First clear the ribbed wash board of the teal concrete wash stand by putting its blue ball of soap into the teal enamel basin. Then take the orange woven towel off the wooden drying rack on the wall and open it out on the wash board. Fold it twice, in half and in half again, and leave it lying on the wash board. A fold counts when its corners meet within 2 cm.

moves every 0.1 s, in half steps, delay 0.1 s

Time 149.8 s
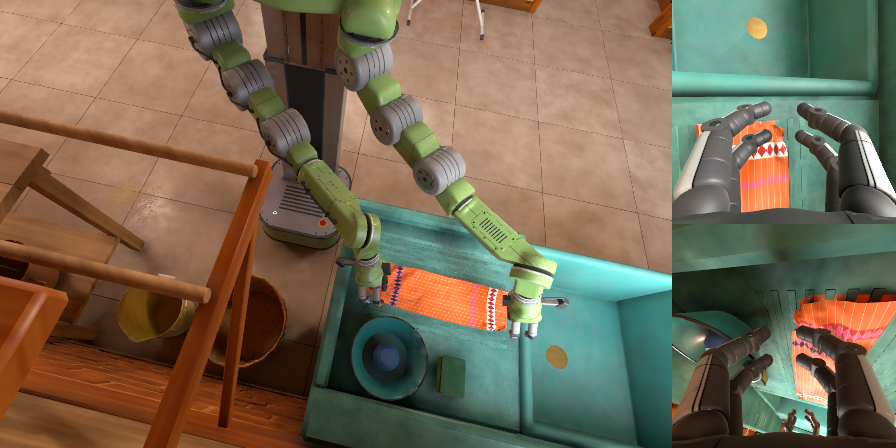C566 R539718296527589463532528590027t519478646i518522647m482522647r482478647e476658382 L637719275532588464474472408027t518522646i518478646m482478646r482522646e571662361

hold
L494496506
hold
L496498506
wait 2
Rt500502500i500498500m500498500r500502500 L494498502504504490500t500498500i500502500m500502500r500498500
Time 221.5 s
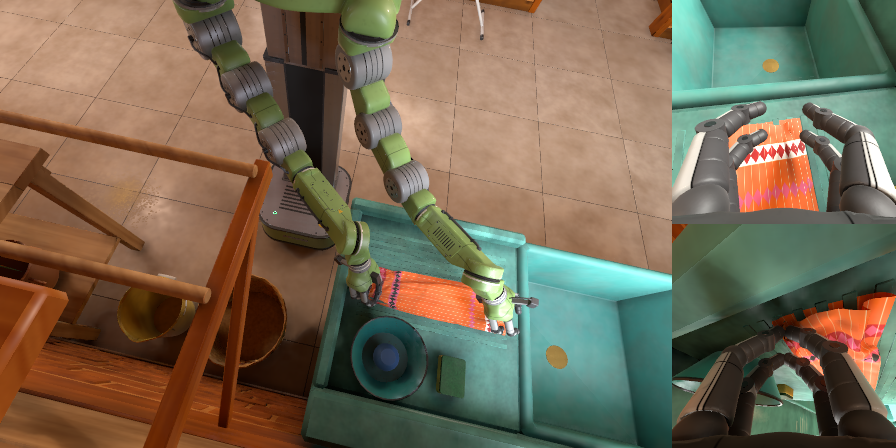C566 R536728295528588463561513578000t519494648i518508648m482505648r482495648e474666382 L630720280561574471466492406039t518528647i518472647m482472647r482528647e557683366

L436492530484456534500
L436494530484456534500
L436494532484456536500e492504502
L434494530484456536500e494506504
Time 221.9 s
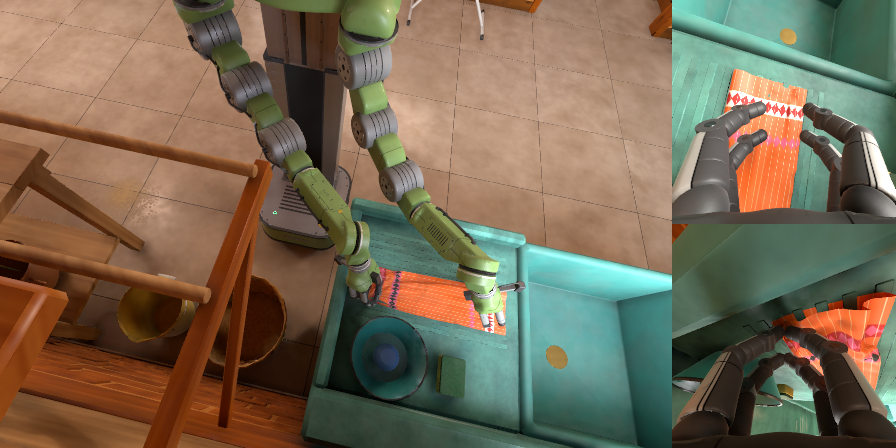C566 R536728295528588463561513578000t519494648i518508648m482505648r482495648e474666382 L617719286549584478499476403039t518528647i518472647m482472647r482528647e554684367

L434494532484456536500e494506506
L436494532486456536500e496506510
L436494532486456536500
L436494532484456536500
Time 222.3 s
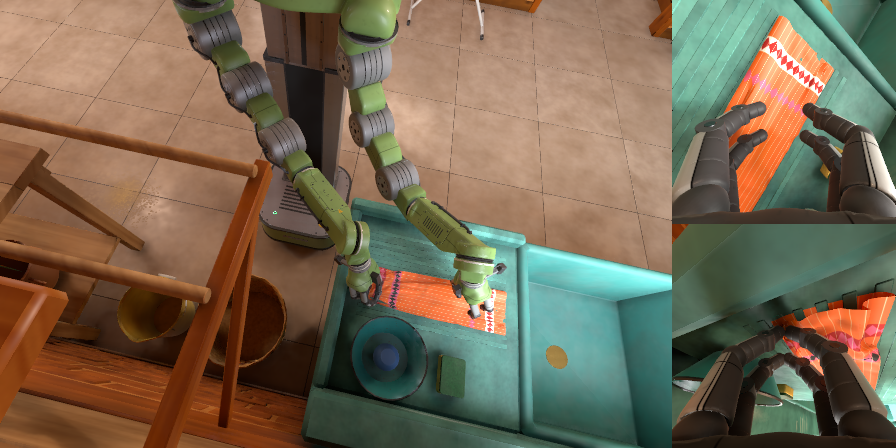C566 R536728295528588463561513578000t519494648i518508648m482505648r482495648e474666382 L604718292533592481535469412039t518528647i518472647m482472647r482528647e552687369

L436496532484456536500
L436496532486456536500
L436496532486458536500
L436496532484458536500
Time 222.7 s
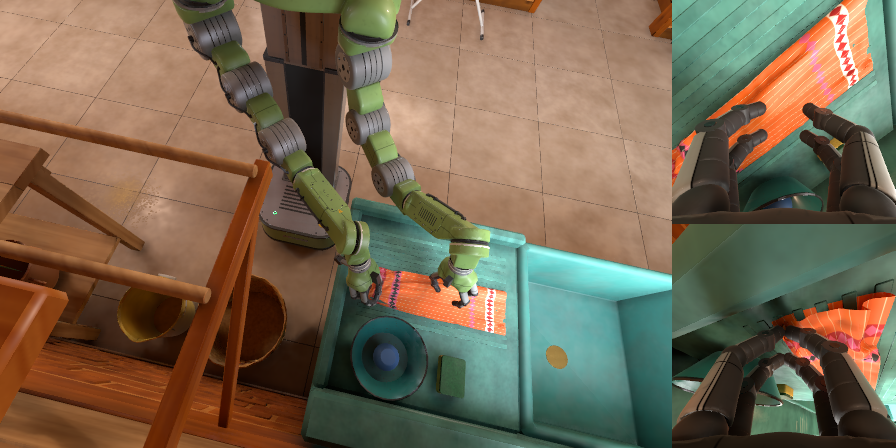C566 R536728295528588463561513578000t519494648i518508648m482505648r482495648e474666382 L590718298516596477567473431040t518528647i518472647m482472647r482528647e550691374

L436496534484456536500
L436496534484456536500
L436496532484458536500
L436500532486462534500
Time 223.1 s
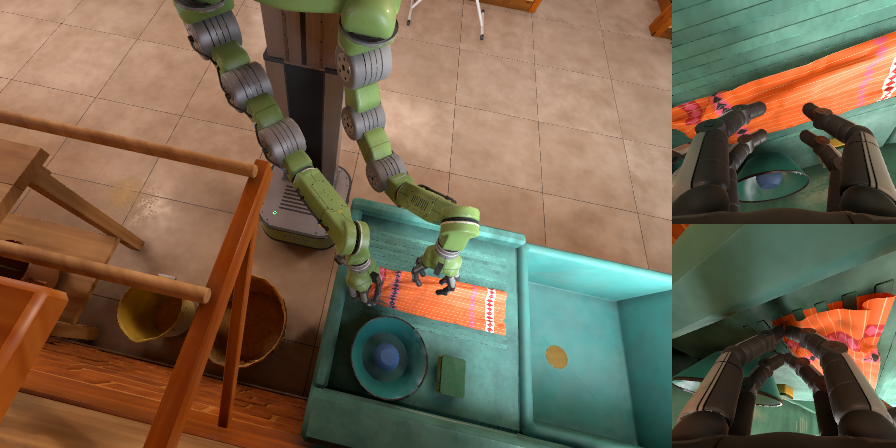C566 R536728295528588463561513578000t519494648i518508648m482505648r482495648e474666382 L577717304501595468590485458040t518528647i518472647m482472647r482528647e547698382

L438508530490470528500
L442516526492478520500
L448524520496488512500
R496498504 L454530516
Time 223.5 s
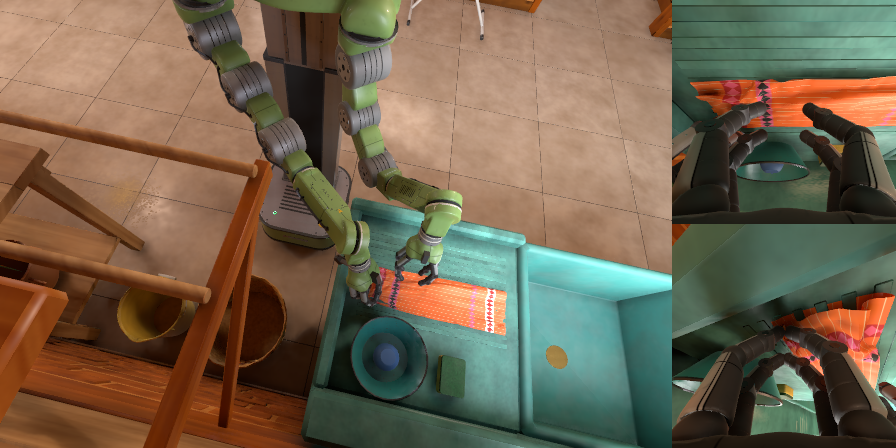C566 R536728295528588463561513578000t519494648i518508648m482505648r482495648e474666382 L564719310492591460597499478039t518528647i518472647m482472647r482528647e542706390

L466532510
L478530508
L488524504500500500500
L494522504
